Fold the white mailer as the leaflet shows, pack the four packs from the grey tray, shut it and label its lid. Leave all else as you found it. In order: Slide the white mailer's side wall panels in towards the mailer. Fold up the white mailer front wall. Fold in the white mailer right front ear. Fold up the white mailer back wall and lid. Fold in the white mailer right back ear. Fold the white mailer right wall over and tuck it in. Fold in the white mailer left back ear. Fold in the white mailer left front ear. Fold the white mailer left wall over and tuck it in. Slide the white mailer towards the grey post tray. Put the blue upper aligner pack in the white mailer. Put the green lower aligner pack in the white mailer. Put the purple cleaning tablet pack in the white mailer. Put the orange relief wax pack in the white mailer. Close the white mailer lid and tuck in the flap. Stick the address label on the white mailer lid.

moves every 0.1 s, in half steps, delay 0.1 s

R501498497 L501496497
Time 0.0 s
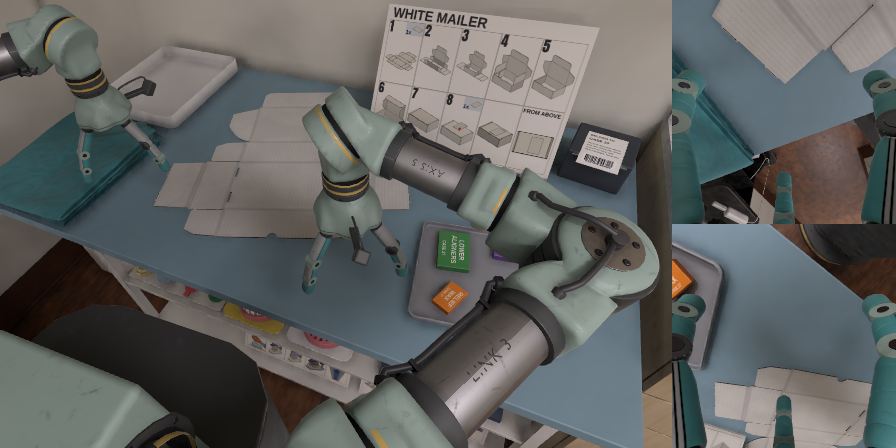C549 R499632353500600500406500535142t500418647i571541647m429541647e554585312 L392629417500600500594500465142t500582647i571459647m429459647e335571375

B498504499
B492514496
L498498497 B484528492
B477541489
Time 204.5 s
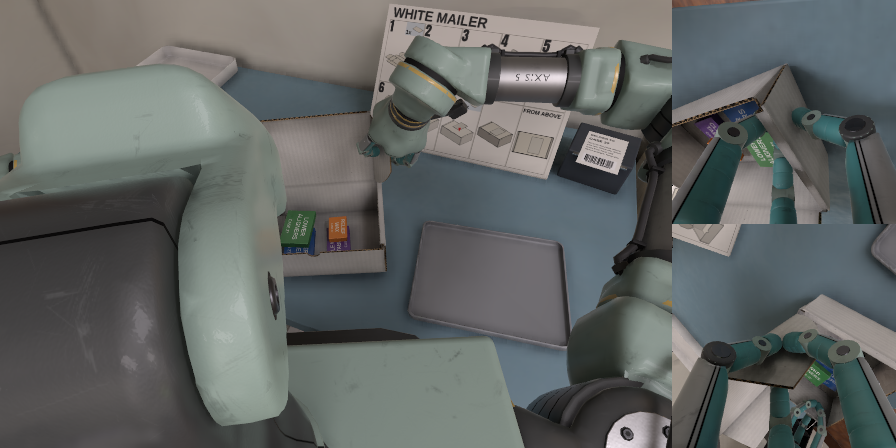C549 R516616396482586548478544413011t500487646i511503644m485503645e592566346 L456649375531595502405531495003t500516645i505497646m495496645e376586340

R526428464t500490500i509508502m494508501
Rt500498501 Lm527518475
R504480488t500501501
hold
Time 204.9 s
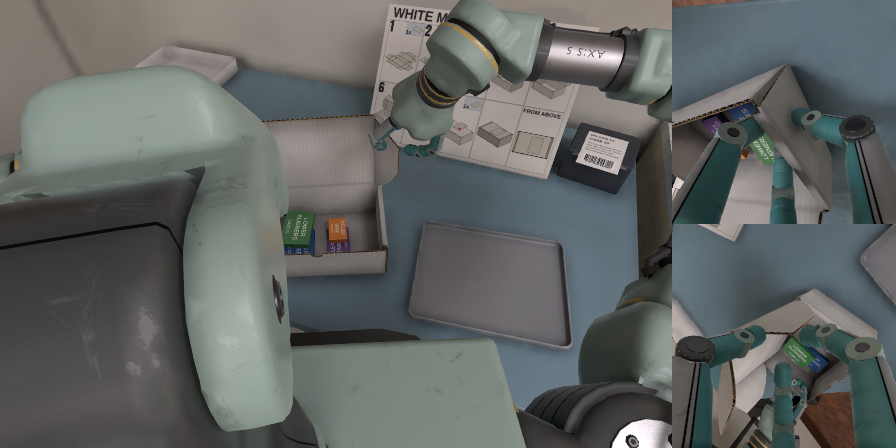C549 R520606392476586545487543411036t500473646i522512646m476512646e599562340 L456649375531595502405531495003t500516645i505496646m495495646e377586340

R502496499500500500500i501501500 Lt500477487
Rm501501500
L499496498
R499498498
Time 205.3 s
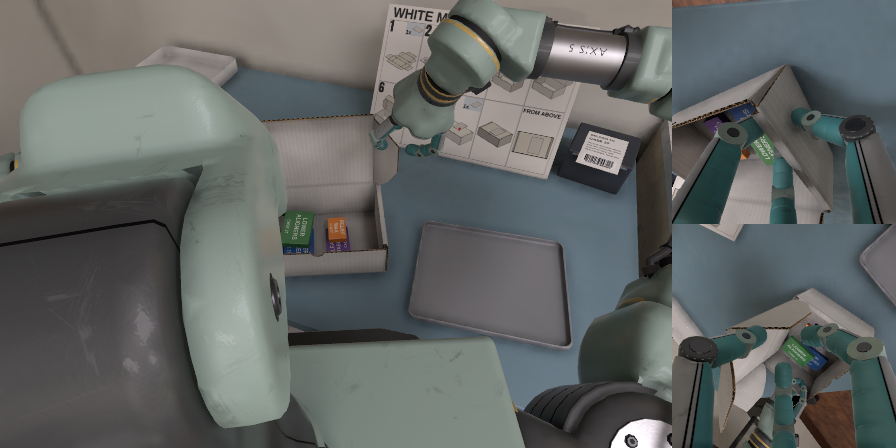C549 R520606392476586544487543410037t500474647i523513646m477513646e599562339 L456649375531595502405531495003t500516645i505496646m495495646e377586340

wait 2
L501498497t500480489i474516478m524515479
Lt500491496i488507492m511507493
Lt500501500i501500500m499500500
Lt500502500i501499500m499499500
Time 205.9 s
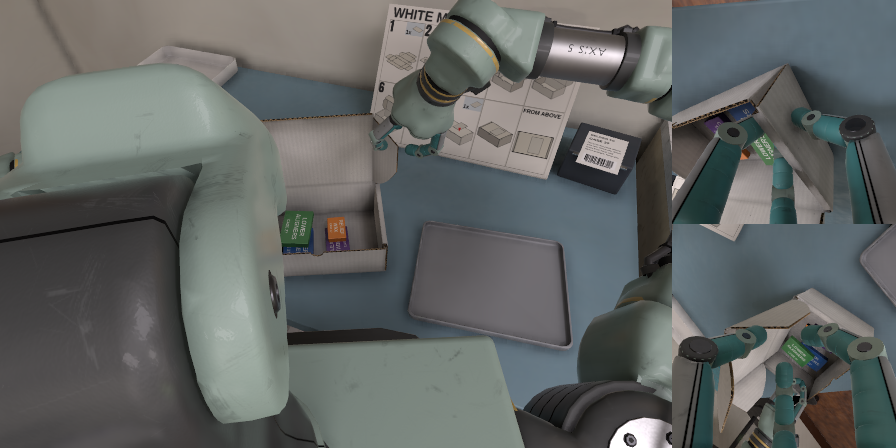C549 R520606392476586544487543410037t500474647i523513646m477513646e599562339 L456649375531595502405531495004t500516645i505496647m495495646e376586340

L501498497500500500500t500503500i502499500m498499500
Lt500503500i503499499m497499499
Lt500511500i514493499m487494499
Lt500512501i518491499m484493500
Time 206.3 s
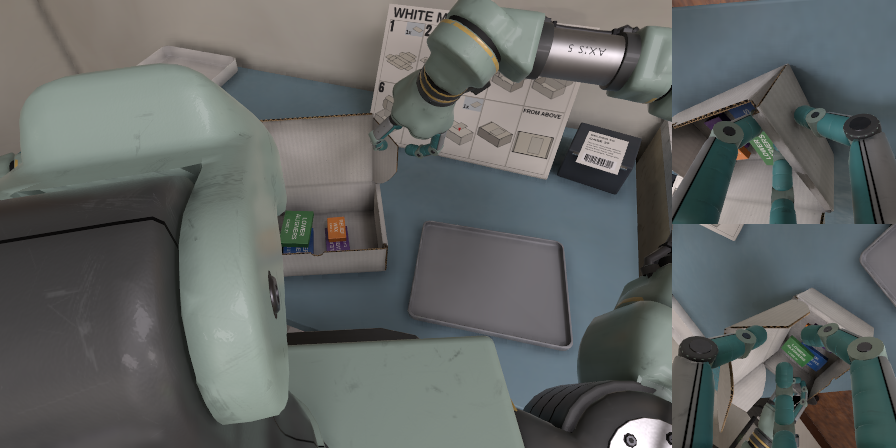C549 R520606392476586544487543410037t500474647i523513646m477513646e599562339 L456649375531595502405531495011t500520645i508494647m492493646e376586340

Lt500506501i512494500m488495501
Lt500499501m495498501
Lt500496500
hold
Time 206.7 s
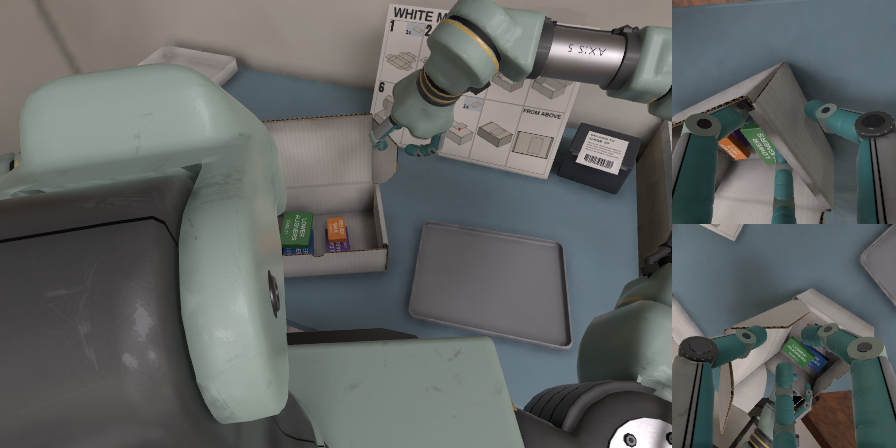C549 R520606392476586544487543410037t500474647i523513646m477513646e599562339 L456649375531595502405531495037t500529647i522487646m478487646e376586340

L501496497t500499500m499500500
L501470497i501500501
L499436498t500503500i504499501m497498500
L492402498505508497500t500504500i505498500m496498500
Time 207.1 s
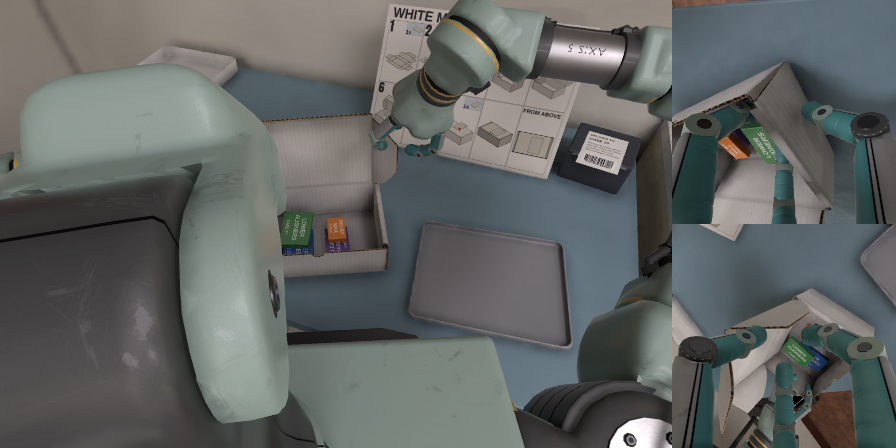C549 R520606392476586544487543410037t500474647i523513646m477513646e599562339 L456647375531595502405531495037t500527646i523487647m477487647e376586340

L484386498512518492500t500502500i502499500m498499500
L468390499525534486500t500509500i508495500m492495500
L454404499535548480500t500502500i502499500m498498500
L441418501543560474500t500509500i508495500m492495500
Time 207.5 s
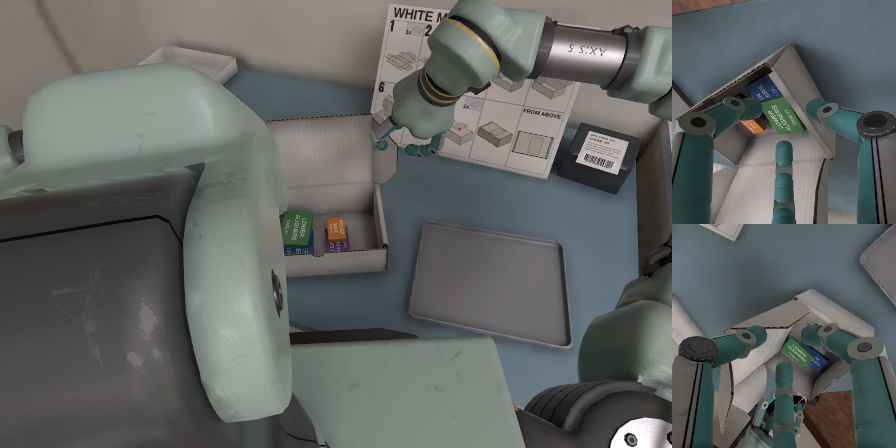C549 R520606392476586545487543410037t500474647i523513646m477513646e599562339 L454631376535593505407535506050t500534647i529484647m472484647e373579337

L433426501546566472500t500502500i502499500m498499500
L433428503548568471500t500510500i508495500m491495500
R501496497t500497500i502502500m497501500 L434430505550570470500t500502500i502499500m498499500
R506488498494494509500t500489500i510506500m490505500 L444432513550570470500t500509500i508495500m492495500
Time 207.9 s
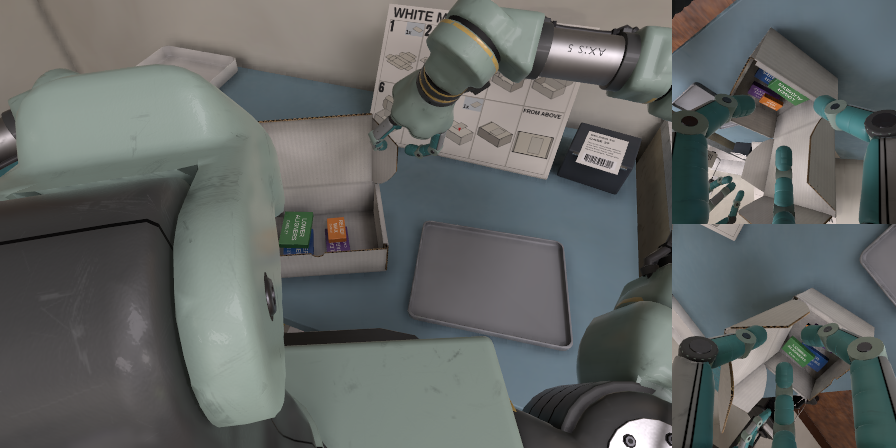C549 R520606392476586545487543410037t500473647i523513646m477513646e599562339 L444620376551585512421542545064t500541647i534480647m466480647e362578325

R514476500486486519500t500498500i502501501m498501501 L453434524550570470500t500502500i502499500m498499500
R521466503480480528500t500493499i507504500m493504500 L473436542551570472500t500509500i509495500m491495500
R525460505475474535500t500498500i502501500m498501500 L493440559551570472500t500515500i514492500m486492500
R524460515470470541500t500489500i510506500m490506500 L513442578551570472500t500515500
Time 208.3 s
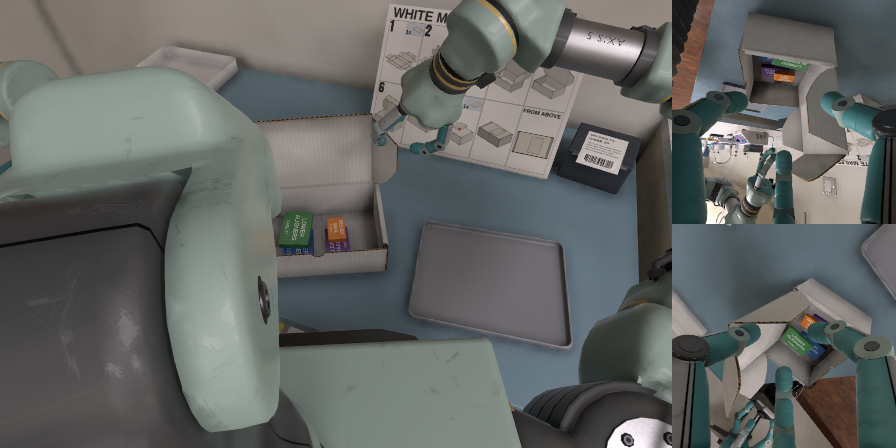C549 R522602392463586534491534406054t500465646i530517647m470517647e603565337 L438609382570571509455534583086t500551647i544475647m456475647e358581319

R519462526466466546500t500497500i502501500m498501500 L527446592550570470500i508495499
R511468546464464550500t500491500i508505500m492505500 L533448598550566470500
R498478563463462553500t500486500i513507500m487508500 L536452598548564471500
R484494575465464552500t500478500i520511500m480511500 L543468584543556474500
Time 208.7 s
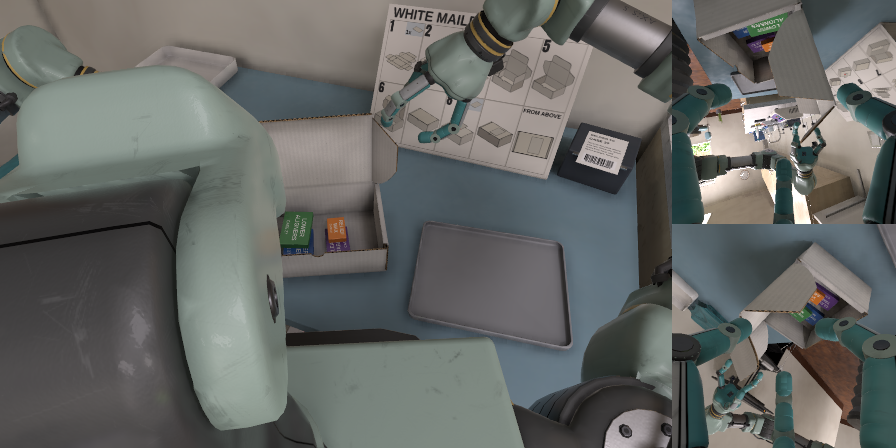C549 R523598396442580513501517401069t500457647i537521647m463521647e604569337 L441601394580560499488518598104t500560647i552470647m449470647e365582329

R468514576468466550500t500481500i517510500m483510500 L554490567536548479500
R456534560476474540500 L563518542526534485500
R448550534486484526500 L570538519
R449554507491486515500t500511500i492495500m508495500 L567546499506512501500t500492500i495503500m504502500
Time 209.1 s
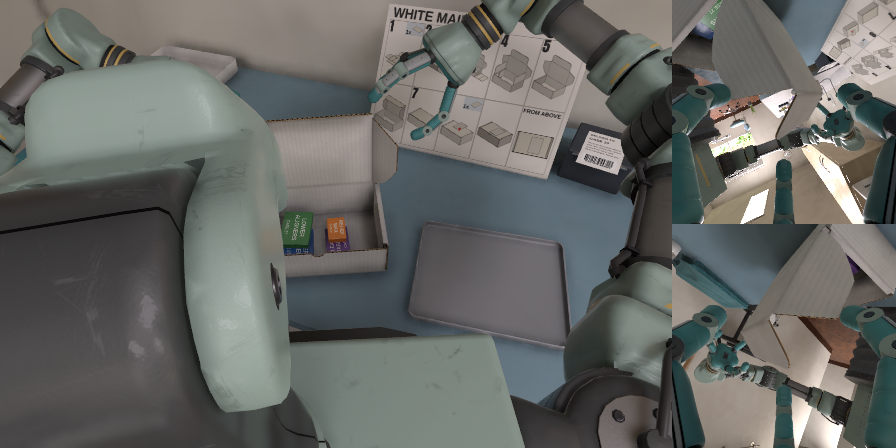C549 R518600406424564489516501401112t500435647i555532647m445532647e592575347 L449600405585551488514500599104t500561647i552470646m448470647e380582343

R456546488495484511500t500511500 L559540488500514512500
R464536481497476507500t500513500i491495500m509495500 L548530483500520519500t500487500i489506500m510506500
R472526480500472500500t500506500i491495500m509495500 L535522484503526519500t500492500i491505500m510506500
R478520481505468497500i490495500m510495500 L523518485505530516500i489506500m510506500
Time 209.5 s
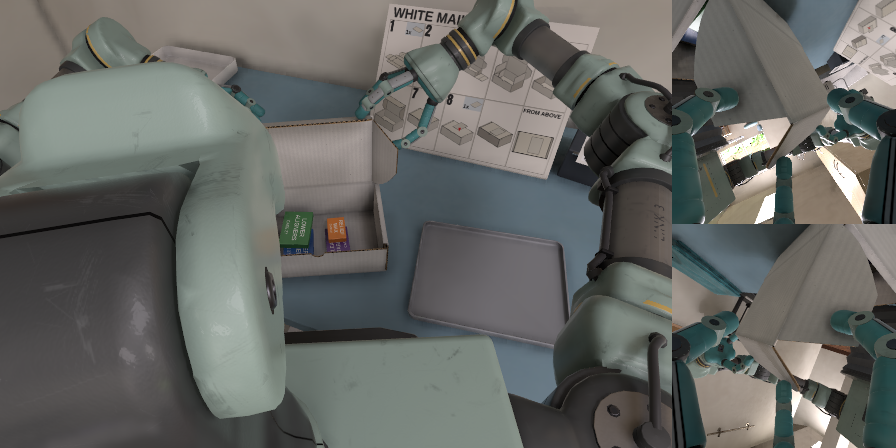C549 R511607405422559478527500404088t500449647i545526647m455526647e583582353 L459607403580557481524499597083t500548647i543475646m456475647e388583348

R479516483508468495500t500503500i490494500m510494500 L516516485508532512500t500497500i501500500m510505500
R479512483513468494500t500506500i490494500m510494500 L513512484513530508500t500489500i503499500m510505500
R478508481516470495500t500511500i500500499m499501500 L511510483516528506500t500494499i493505499m507503499
R480506480519474497500t500512499 L511508481521524503500t500498499
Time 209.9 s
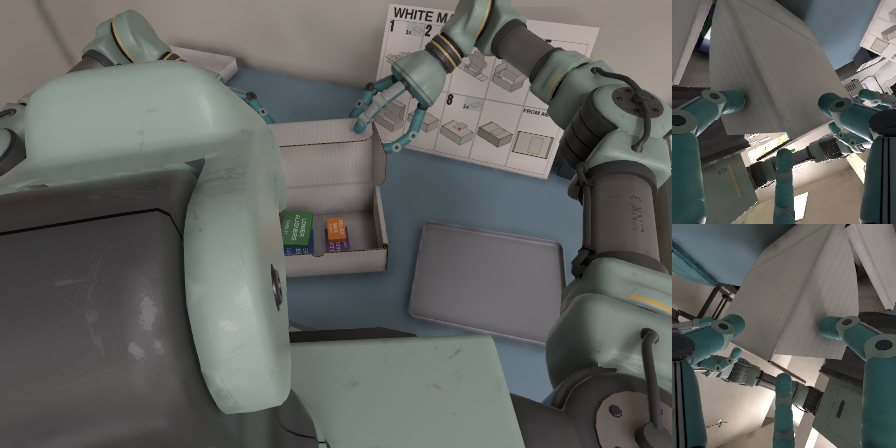C549 R508610403428562468543503410070t500456647i537522647m463521647e577580356 L461610401573562472539496592069t500539647i541476646m465480647e394581351

R481504474526480500500t500501499i495497499m505497499 L511506476526522500500i491505499
R486502475526484502500t500500499i489493499m512493498 L511502476526516500500
Rt500501500i488492499m513493498
R495498489
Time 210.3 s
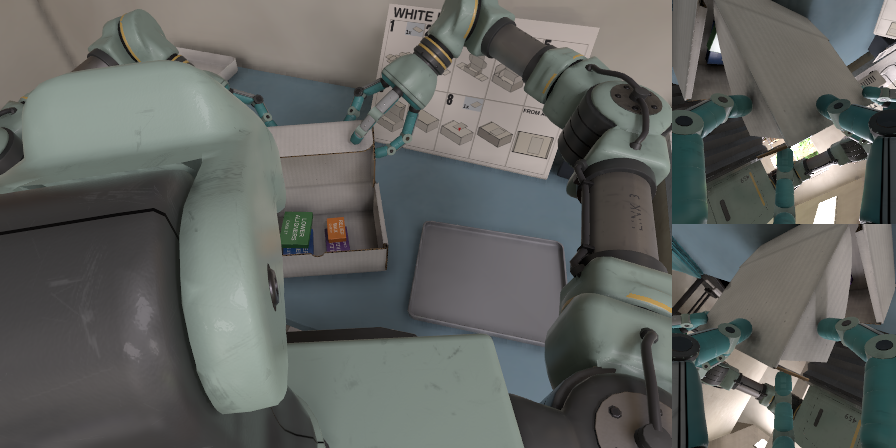C549 R506611400431566469551513415063t500460646i535520647m467518646e578579355 L462611399570566472547486587064t500541646i534480646m466481646e393581350

Rt500502500m506498499
R498500497 L502498496
hold
hold
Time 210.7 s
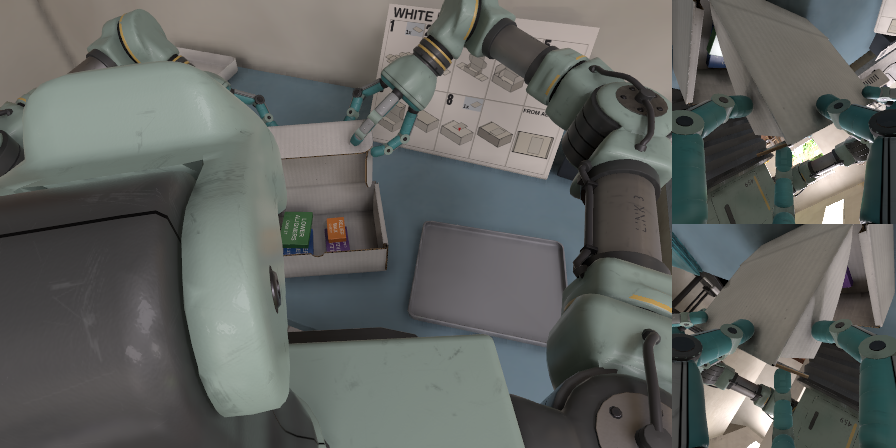C549 R506611400432566470552515416057t500461646i531519646m469516646e579580355 L462611398570566473548484586063t500541646i534480646m467481646e392581350

hold
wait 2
R497504478514498500500 L499504477514500500500
R497508459529496500500 L499510458527498501500
R499514441542496501500 L498516439542498501500
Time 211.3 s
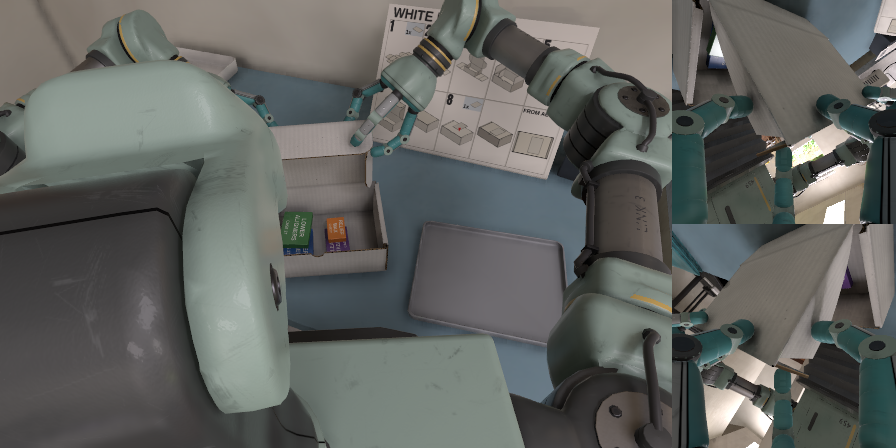C549 R506611398432568472553519417056t500461646i530518646m470516646e582580353 L462612396569568476548480585062t500541646i533480645m467481646e388582348

R499516433549498501500 L500518431548498500500
R502520434552500502500 L501520432552498499500t500493500i494504500m505503499e420524440
R503524438553500501500 L502524437553500501500
R502526444553498501500 L503526443553500501500i494504499m505503499
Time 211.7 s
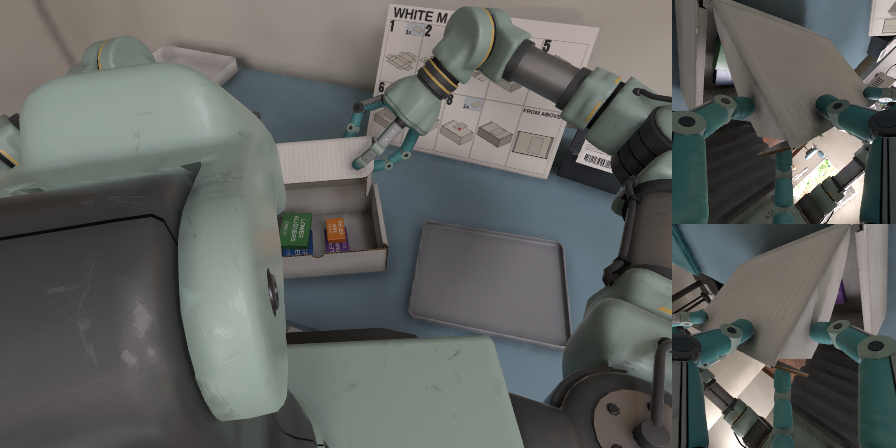C549 R506614390432572488553537424055t500461646i529518646m470515646e592583348 L462615388569572493547462579059t500540646i531481646m468482646e378585341

R501528447553498501500 L504530447553502504500t500494499i494505499m506503499
R501530451553496501500i497497499 L501532451553502504500t500493499m506503499
R503532453553496501500 L499534455554502505500
R503532457553496501500 L498536456554502505500
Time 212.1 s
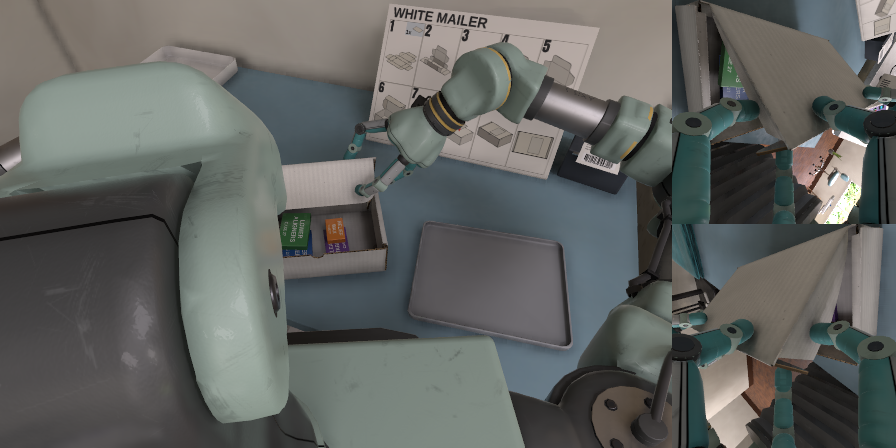C549 R507620383432573510554559440053t500461646i529518646m473515645e605588338 L462620381567572516549440564053t500537647i527483646m470483646e366589330

R502534460552498499500 L497536459552502506500i498504499
R502536463549500499500 L497536463548502504500
R501538466548500500500 L497538466545502504500m505502499
R500540471543500500500 L497540471543500503500
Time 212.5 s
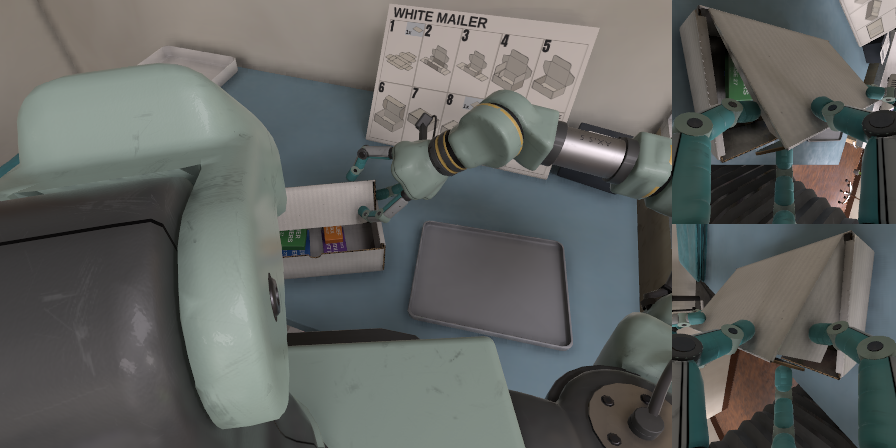C549 R507626378433568529555572458052t500462646i528517646m474515645e611592331 L462626376566567534551427546052t500536646i526483646m471483646e361593323

R500540474542500501500 L499540472543500503500
R501538476537500502500 L498538475540500502500
R500536478535500503500 L500536478537502502500t500496499i500503500m503501500
R499496498500500500500 L499496498500500500500t500497499i501502500m501500500
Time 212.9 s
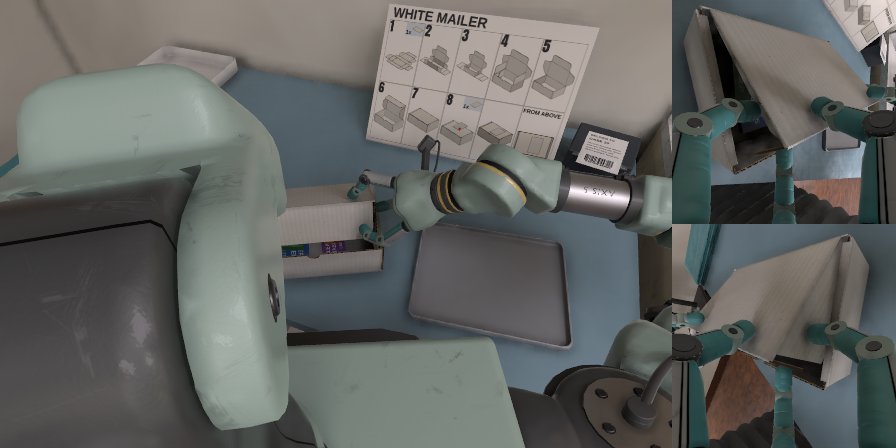C549 R507631375432561541554579472051t500462646i527516645m474515645e613597328 L461632373565561546552421532051t500536647i526483646m471484646e359598319

hold
L501476509m502500500
Li499502500
L502496499
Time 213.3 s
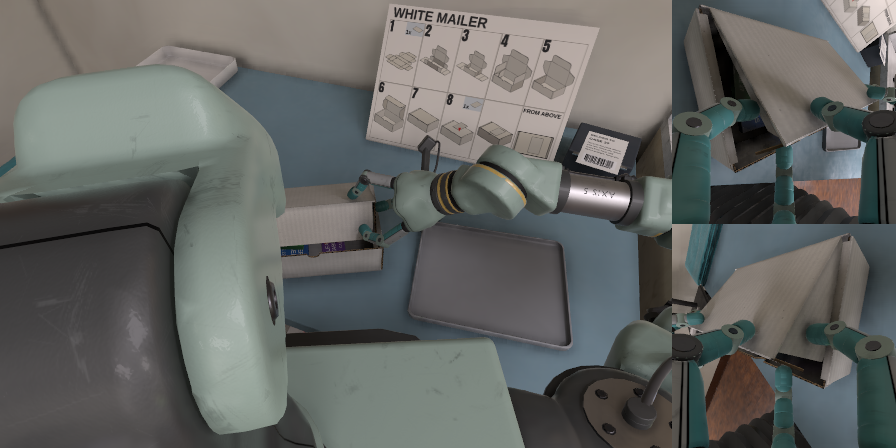C549 R507630375432562540555579471051t500462646i527516645m473515645e613597327 L461631373565562545552421534052t500536646i528483646m470483646e359598319

hold
R500506493507500500500 L503506493507500500500t500499500m501501500
R500518488517500501500 L505518489519502500500i500501500
R501530483527498504500 L507528486529502500500
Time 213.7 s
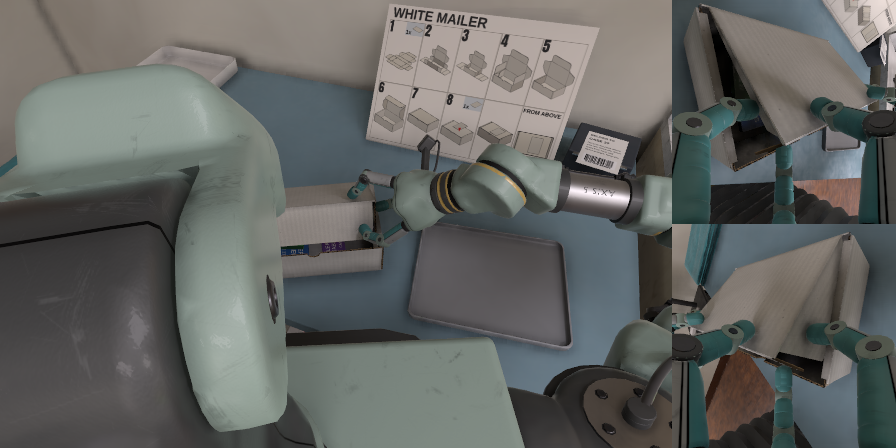C549 R507631375433561541555579472051t500462646i527516645m473515645e613598327 L461631373565561546552421532053t500536646i528482646m470483646e359598318

R500536478531498504500 L508534483534504501500t500499500m501500500
R501530480523498499500i499500500m500501500 L505528482525504505500i500501500m501500500
R505522482511498491500i502502501m497502501 L501518483510502512500t500501500i499500500m500499500
R507512486496498483500t500496500i507505501m491506501 L496510486497502517500t500502500i500500499m498499500
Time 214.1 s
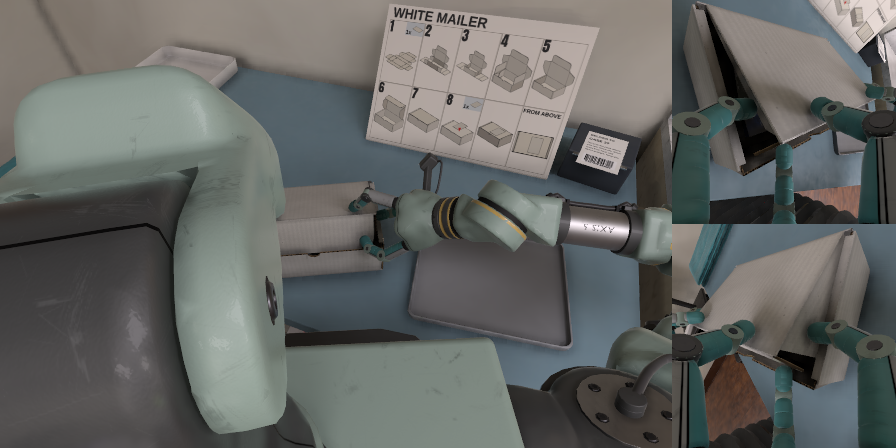C549 R507635373432555548554582483052t500462646i529516646m473515645e615604323 L462636371565555553553418520054t500536646i530481647m470483646e358604315

R510508489488500479500i508505501m491506501 L492508488487500520500t500503500i502500500m498498500
R508506490485500477500t500496501m492505501 L492506488483500521500t500504500i503499500m497497500
R508504490482500476500t500499501m493506501 L495506489481500522500t500505500i506498500m495494500
R506504491482500476500m493508501 L495504489479500523500t500504500i506498500m493492501
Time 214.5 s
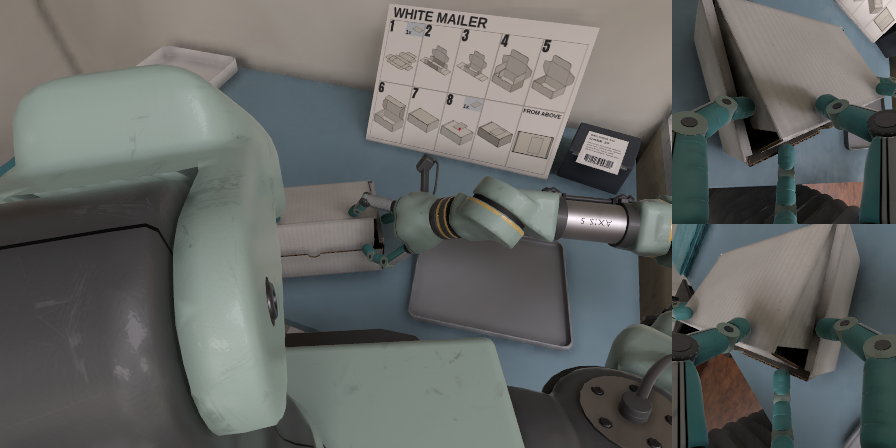C549 R509637371438565544563574479065t500457647i536521647m467515646e613600327 L460637369558565549562426526062t500542646i533479647m468485646e360600319

R506504491482500476500t500501500m493509501 L498502489480502525500i505499500m493491501
R503502491482500476500m498504501 L496502491480500525500i504499500m492489501
R503500491484500475500m501499500 L496504491480500525500t500499500m492488501
R502498492484498475500t500503499 L497500492481500522500t500499500m499499500
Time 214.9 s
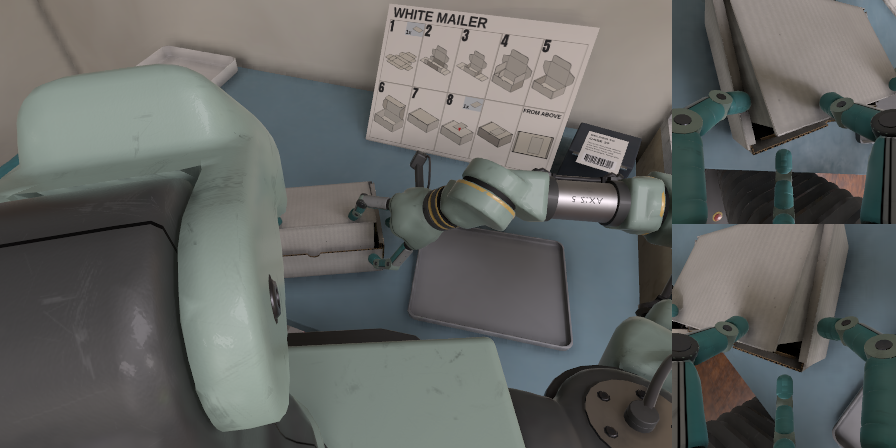C549 R510638370446575538571565473072t500456647i536521647m461523647e610596331 L460638368551575543569435531072t500544646i538480646m462477646e362596324

R502498492484498475500 L497500492481500522500t500495499i493501499m507506499
R502498492482500476500t500503499m501499500 L499498491481500522500t500494499i490504499m510508499
R502498492482500476500 L500498493481500522500
R500498493483500478500t500503500 L500500493481500522500t500494499i493504499m506504499
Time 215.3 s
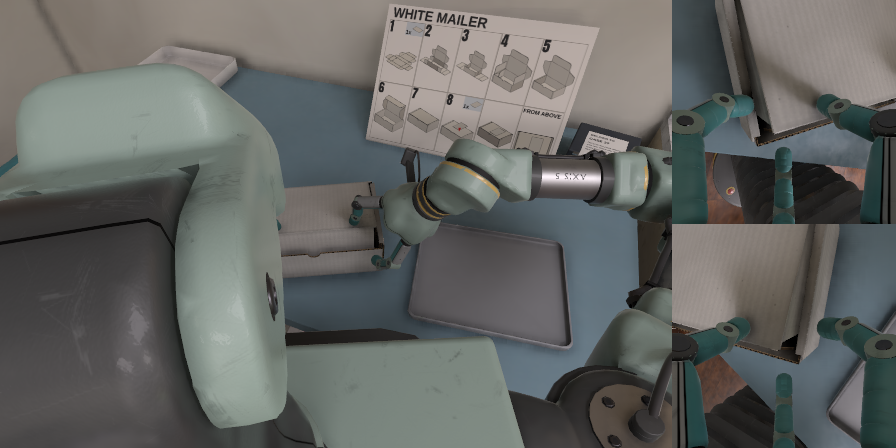C549 R510638369456584531578553468069t500458646i536521647m463521647e606591336 L459638367542584535576447537061t500541646i533481646m468481646e366592329

R500498493485500477500t500502500 L500500493481500522500t500494499i494503499m505503499
R501500494485500477500 L501500494481500522500i495502499m504503499
R499500496484500475500 L501500494481500522500t500495500m503502500
R499500496482500476500t500499500 L501500494481500522500t500501501i504497501m496498501
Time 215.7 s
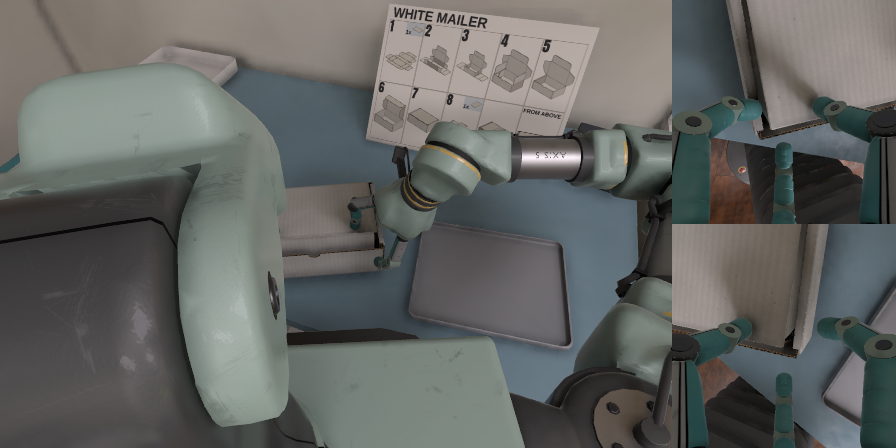C549 R511639368467591523584540464067t500459646i536521647m463521647e600586342 L459639366531591526581460542050t500537645i527485645m474485645e371587335

R499500496482500476500 L499500496481500522500i506496501m493496501
R498500497483500478500 L499502496482502524500t500502501i506497502m494496502
R498500497483498478500 L502500496482502524500t500506501i507496501m493496501e547468536
R499500498485498477500 L503500498482502524500t500506501
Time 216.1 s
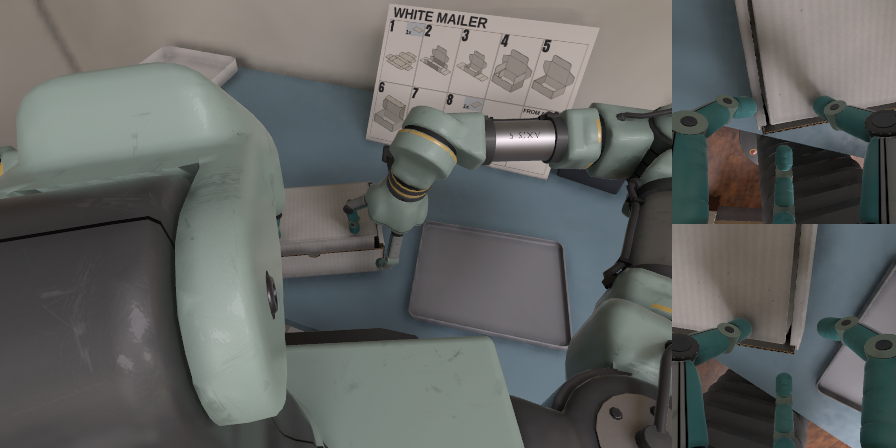C549 R511640368480597513589524460068t500458646i536521647m463521647e592581348 L458639366519597515586476545061t500539647i533481646m467481647e379581342

R499500498485500477500 L503500498481500522500t500506500
R499502498485500477500 L504502499483500521500
R499502498482500476500 L503504498481500522500t500501500
R497502499482500476500t500500501 L504502499483500521500t500499500
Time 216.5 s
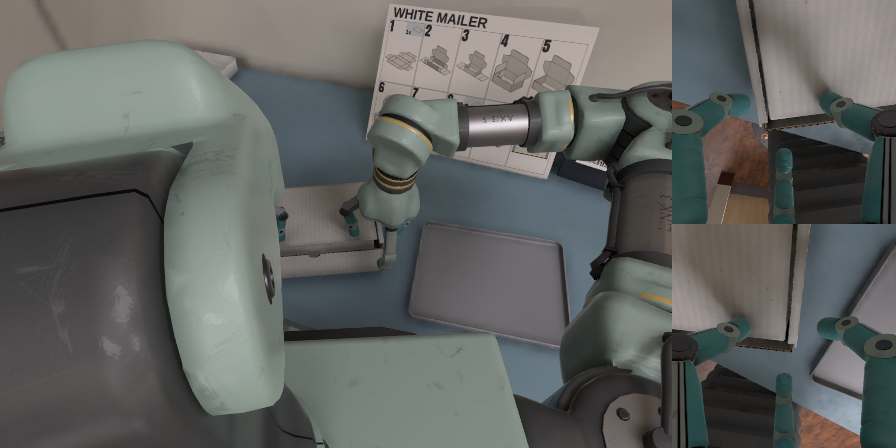C549 R511640367490599506591512460068t500458646i536521647m463521647e587577351 L459640365509599507588489547069t500545647i536479646m464479646e384578345

R496502498482500476500 L504502499481500522500
R496500498488500482500 L504500499486500519500t500498500
hold
L501498497t500498500
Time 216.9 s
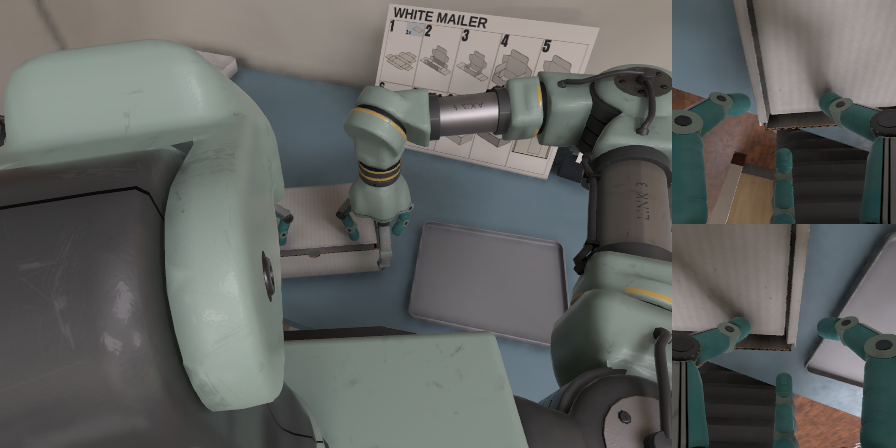C549 R511640367501600497591498459068t500458647i536521647m463521647e579574354 L459641365499600498588502547069t500544647i537479646m464479646e391575349

hold
R501500497499500498500
Rt500500499
Lt500498500
hold
R501498497 L499498498t500497500i499500500
R507468500503500501500 L496472498499496498500t500498500
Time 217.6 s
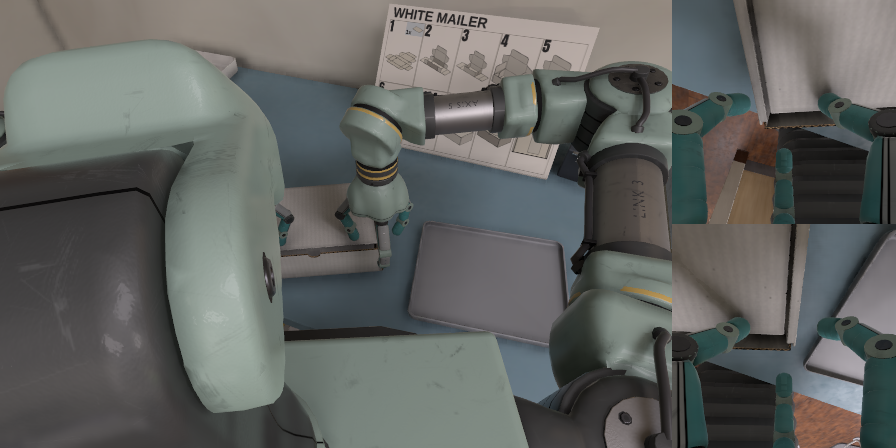C549 R511641367503600497591496459069t500457646i536521647m463521647e578573355 L459640365497600497588504547068t500543647i537479646m464479646e393574350

R518430502504500502500 L494436499498490497500t500497500i499501500m501501500
R551418512513500508500 L485416503495472492500t500496499i495503499m505503499
R590436517523500516500 L473418506491450487500t500488497i485509496m516509496
R626466525530502524500 L462440508487430480500t500495500i497502500m503502500
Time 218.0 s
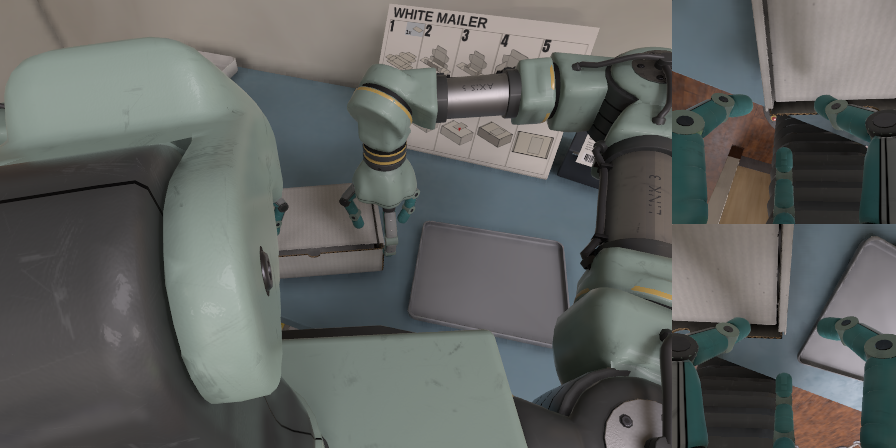C549 R514632369501600500591499459069t500458646i536521647m463521647e580569353 L458632366500600496585503553060t500538646i533481646m467481646e391571349

R644488530535502527500 L456458510486420475500t500499500i499501500m501501500
R651498533538502528500 L454470511485416474500t500492499i491505498m509505498
R651500533538502528500t500501501i499500500m501499500 L450476511485414474500t500497501i498501501m502501501
R651500533539502527500t500503500i496497499m504498499 L449478510484414475500t500497501i499501502m502501502
